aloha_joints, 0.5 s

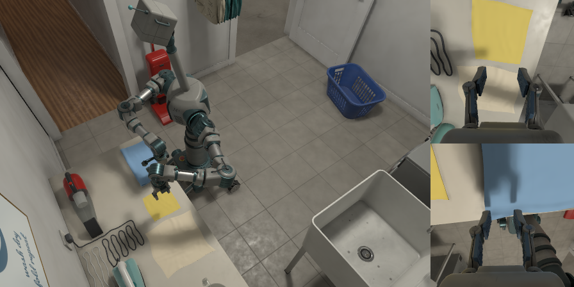R joints 105 -19 -91 85 -85 93 -77, 331 207 817, 0 -9 -100, 1 -100 9, 39. L joints 138 80 -111 113 103 -100 -52, 419 420 918, 1 -3 -100, -100 -8 0, 55. Torso joints 203. Base. Camera 575 1180 2310, -32 -51 -80, -85 52 0
[2.404, 1.396, -1.940, 1.970, 1.790, -1.746, -0.913, 0.57, 1.825, -0.334, -1.590, 1.477, -1.488, 1.625, -1.344, 0.41, 0.203, 0.000, 0.000, 0.000]

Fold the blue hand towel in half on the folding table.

[2.406, 1.383, -1.932, 1.941, 1.770, -1.775, -0.933, 0.57, 1.819, -0.400, -1.595, 1.390, -1.496, 1.618, -1.362, 0.41, 0.203, 0.000, 0.000, 0.000]
